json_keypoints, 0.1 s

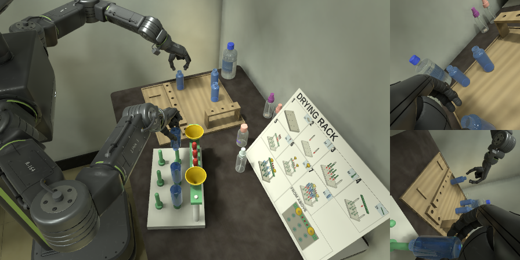R 466 -151 178, 45 -11 -89, 23 97 0, 28, tips 13 17 104, 20 57 105, 5 58 106, -8 35 50, -18 34 46. L 562 239 117, 0 0 -100, -100 5 0, 32, tips 13 -17 104, 20 -61 105, 5 -62 106, -8 -34 55, -18 -33 50. Base. Camera 383 -762 875, 15 65 -75, 97 -24 -1
{"right": {"points": [411.9, -137.9, 284.6, 460.3, -174.3, 178.2, 471.1, -127.5, 178.0], "thumb": [12.8, 16.8, 104.4], "index": [20.3, 57.2, 105.3], "middle": [4.9, 57.7, 105.5], "ring": [-8.3, 34.7, 50.5], "little": [-18.3, 34.3, 45.7]}, "left": {"points": [562.6, 239.0, 237.0, 536.3, 240.7, 117.0, 588.3, 238.0, 116.9], "thumb": [12.5, -16.9, 104.3], "index": [20.2, -61.2, 104.7], "middle": [4.8, -61.9, 105.7], "ring": [-8.0, -34.1, 55.3], "little": [-17.9, -32.6, 49.8]}, "base": [0.0, 0.0, 0.000]}

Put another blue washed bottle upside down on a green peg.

{"right": {"points": [411.5, -137.5, 274.7, 462.1, -166.9, 168.6, 469.6, -134.5, 168.5], "thumb": [13.2, 22.9, 103.4], "index": [20.1, 53.4, 104.6], "middle": [4.8, 55.4, 105.0], "little": [-17.6, 33.5, 45.6]}, "left": {"points": [562.6, 239.3, 231.2, 536.2, 241.0, 111.3, 588.4, 238.3, 111.2], "thumb": [12.5, -16.4, 104.3], "index": [20.2, -61.3, 104.7], "middle": [4.8, -62.0, 105.7], "ring": [-8.1, -34.2, 54.8], "little": [-17.7, -32.6, 49.8]}, "base": [0.0, -0.1, 0.000]}
